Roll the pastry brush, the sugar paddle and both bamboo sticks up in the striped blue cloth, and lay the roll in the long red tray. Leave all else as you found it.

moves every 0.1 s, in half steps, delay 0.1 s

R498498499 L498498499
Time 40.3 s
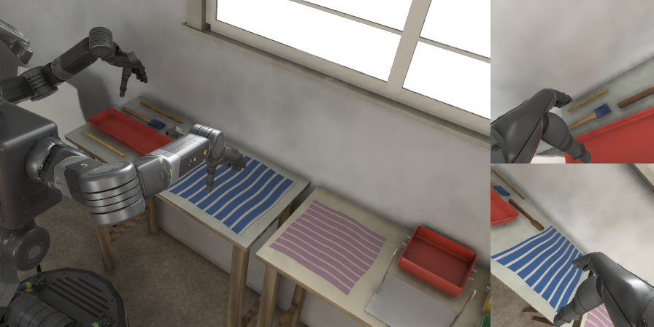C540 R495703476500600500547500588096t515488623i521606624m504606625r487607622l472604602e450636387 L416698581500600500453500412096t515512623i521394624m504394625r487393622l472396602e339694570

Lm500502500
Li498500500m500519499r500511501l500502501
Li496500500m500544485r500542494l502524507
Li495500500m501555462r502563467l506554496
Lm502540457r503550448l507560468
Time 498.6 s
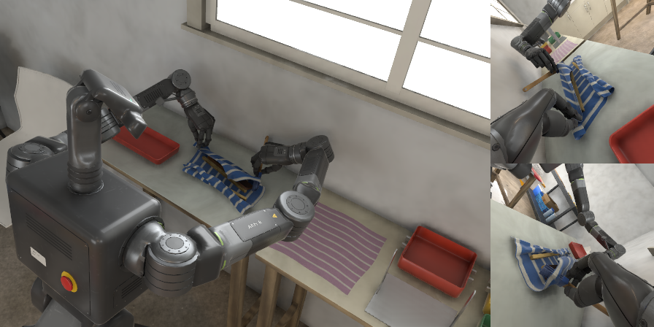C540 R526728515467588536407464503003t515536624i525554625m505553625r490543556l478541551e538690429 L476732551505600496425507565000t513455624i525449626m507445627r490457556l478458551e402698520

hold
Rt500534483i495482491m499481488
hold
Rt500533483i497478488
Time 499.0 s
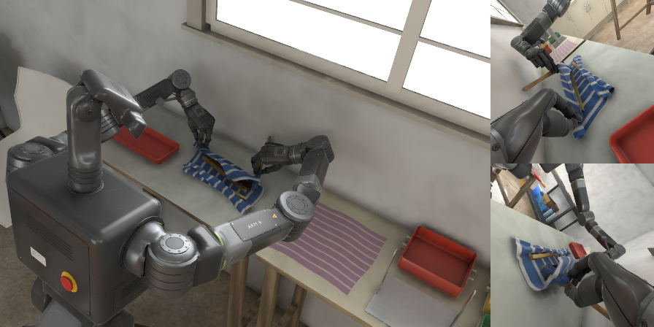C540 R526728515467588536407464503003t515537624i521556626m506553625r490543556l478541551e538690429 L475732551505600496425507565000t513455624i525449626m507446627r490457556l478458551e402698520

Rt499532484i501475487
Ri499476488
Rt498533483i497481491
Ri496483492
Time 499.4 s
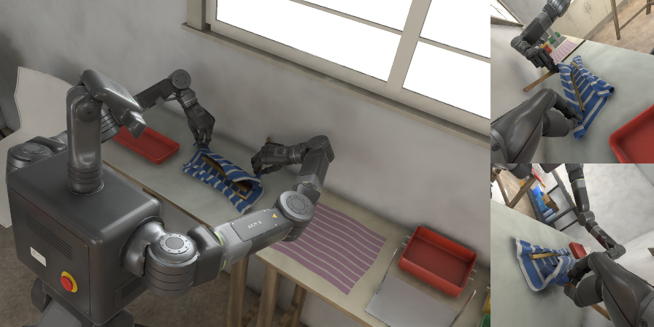C540 R526728515467588536407464503002t516536624i523554625m506553625r490543556l478541551e538690429 L475732551505600496425507565000t513455624i525449626m507445627r490457556l478458551e402698520

hold
Ri498480490
Ri496482491
Rt499534482i496483492
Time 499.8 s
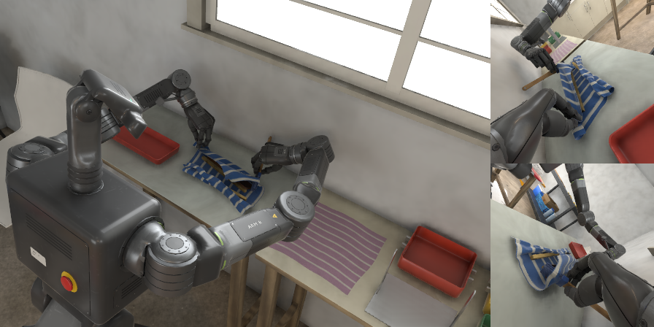C540 R526728515467588536407464503002t515536624i524554625m506553625r490543556l478541551e538690429 L475732551505600496425507565000t513455624i525449626m507446627r490457556l478458551e402698520

Ri495487494
Rt502536482i494493497
Ri494490496
Ri495486493
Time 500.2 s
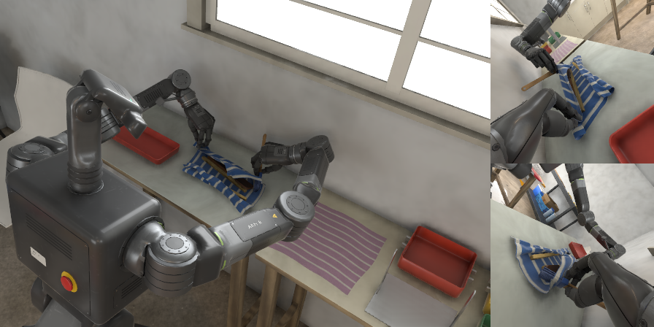C540 R526728515467588536407464503003t514536624i526554625m506553625r490543556l478541551e538690429 L476732551505600496425507565000t513455624i525449626m507446627r490457556l478458551e402698520

Rt502534483i494483492
hold
Ri495482491
Ri499476487m499483489
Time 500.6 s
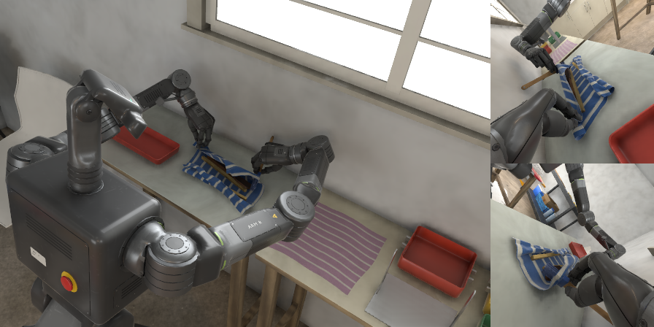C540 R526728514467588536407464503002t514537624i519556625m506553624r490543556l478541551e538690429 L475733551505600496425507565000t513455624i525449626m507446627r490457556l478458551e402698520

hold
Ri497480490
Rt501534482i496483492
hold
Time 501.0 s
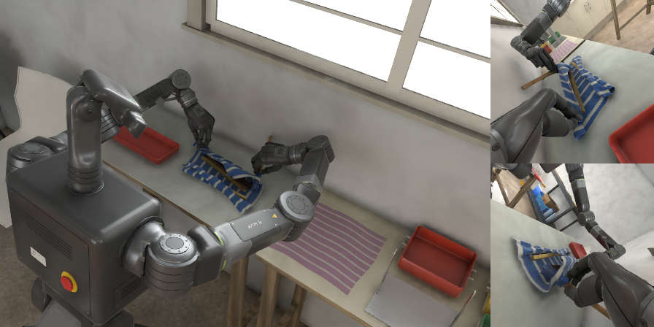C540 R526728514467588536407464503002t515536624i524554625m506553624r490543556l478541551e538690429 L475733551505600496425507565000t513455624i525449626m507446627r490457556l478458551e402698520

hold
hold
hold
Ri496482491
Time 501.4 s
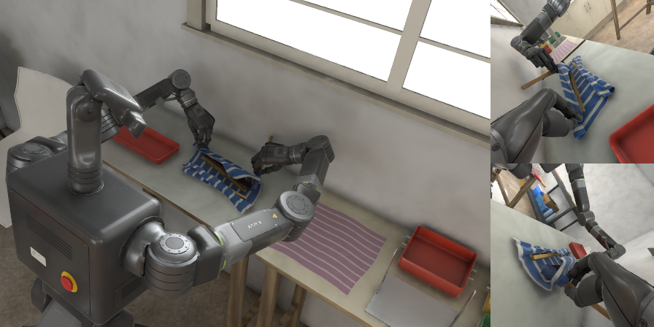C540 R526728514467588536407464503002t515536624i524555625m506553624r490543556l478541551e538690429 L475732551505600496425507565000t513455624i525449626m507446627r490457556l478458551e402698520

hold
Ri496480490
Rt501533483i498477488
Ri497478489
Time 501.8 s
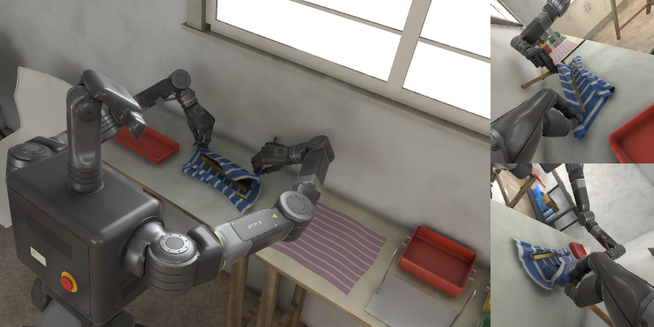C540 R526728514467588536407464503002t515537624i522556625m506553624r490543556l478541551e538690429 L475733551505600496425506565000t513455624i525449626m507446627r490457556l478458551e402698520

Ri495482491
hold
hold
Rt502534482i494485493
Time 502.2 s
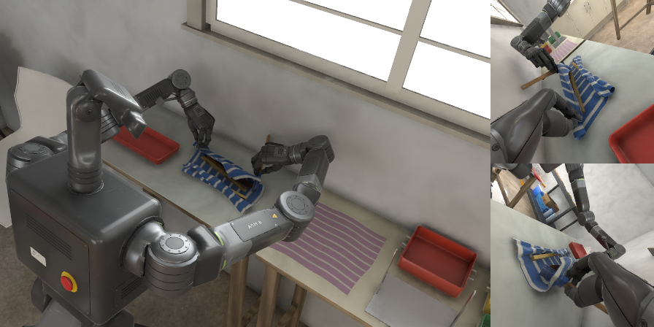C540 R526728514467588536407464503002t515537624i527554625m506554625r490543556l478541551e538690429 L475732551505600496425507565000t513455624i525449626m507446627r490457556l478458551e402698520

hold
hold
hold
hold
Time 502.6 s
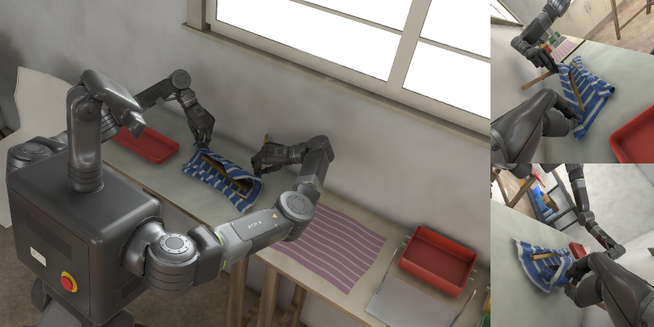C540 R526728515467588536407464503002t515536624i527553625m506554625r490543556l478541551e538690429 L475732551505600496425507565000t513455624i525449626m507446627r490457556l478458551e402698520

hold
Rt503534483i493485493m499481489
hold
Ri493483492
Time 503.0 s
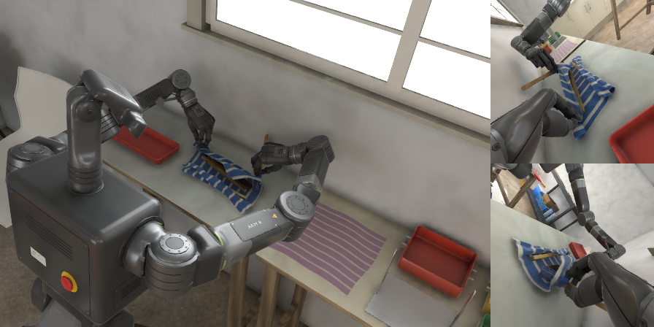C540 R526728515467588536407464503002t515537624i526554625m506554625r490543556l478541551e538690429 L475732551505600496425507565000t513455624i525449626m507446627r490457556l478458551e402698520

Ri495481490m500482489
hold
hold
Rt504534483i496478489m500484491 L496498500
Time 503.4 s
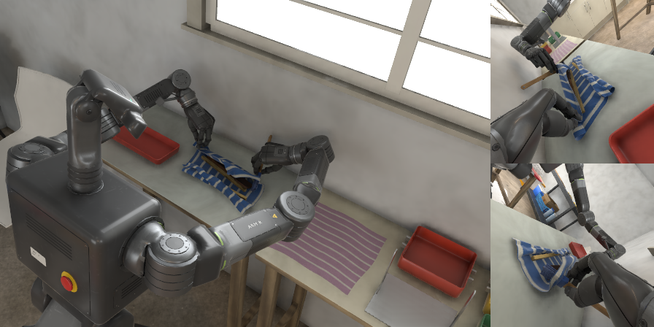C540 R526728514467588536407464503002t515537624i522555625m504553624r490543556l478541551e538690429 L475732551505600496425507565000t513455624i525449626m507446627r490457556l478458551e402698520

R501496494 L495498502
R503496495 L495498502
R504496493t502534482i495480490m498482489 L495498502
R504496493 L493498501
